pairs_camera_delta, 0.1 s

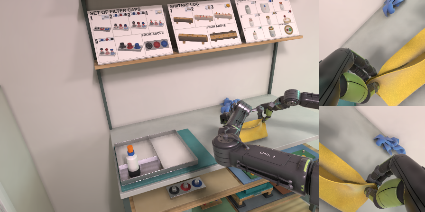R 583 80 1139, 4 85 52, -37 -47 80, 0, tips 16 43 123, 22 56 126, 6 53 124, -10 43 56, -22 42 51. L 380 124 1087, 7 85 53, 14 51 -85, 0, tips 16 -41 123, 22 -57 125, 2 -52 124, -10 -43 56, -22 -42 51. Base. Camera 699, -9 -91 -41

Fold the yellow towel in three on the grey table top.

R: position x=-4 y=-18 z=+1 rotation rx=+2.4 ry=-0.6 rz=+0.9 thumb thumb_x=+3 thumb_y=+27 thumb_z=-14 index index_x=-2 index_y=-18 index_z=-8 middle middle_x=+0 middle_y=-13 middle_z=-7 ring ring_x=+0 ring_y=+0 ring_z=+0 little little_x=+1 little_y=-1 little_z=+0 | L: position x=-4 y=-18 z=+1 rotation rx=+2.4 ry=-0.3 rz=+0.3 thumb thumb_x=+4 thumb_y=-30 thumb_z=-16 index index_x=-2 index_y=+18 index_z=-8 middle middle_x=+3 middle_y=+12 middle_z=-7 ring ring_x=+0 ring_y=+1 ring_z=+0 little little_x=+1 little_y=+0 little_z=+0 | base forward=+0 left=+0 turn_left=+0.0
